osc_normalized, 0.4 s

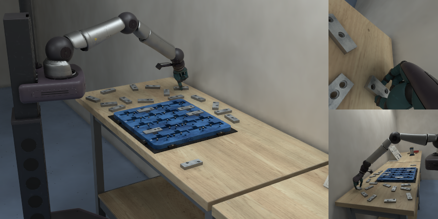R 699 359 11, 25 -5 -97, 19 98 0, 11, tips 15 29 124, 15 67 125, 6 43 69, -10 40 63, -19 35 60. Base. Camera -7 -1902 810, 24 90 -37, 97 -26 0

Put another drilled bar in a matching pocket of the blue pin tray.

[0.002, -0.002, 0.058, 0.000, 0.000, 0.000, 1.00, 0.000, 0.000, 0.000, 0.000, 0.000, 0.000, 0.000, 0.000, 0.000, 0.000, 0.000, 0.000, 0.005, -0.006, 0.007, 0.000, 0.000, 0.000]
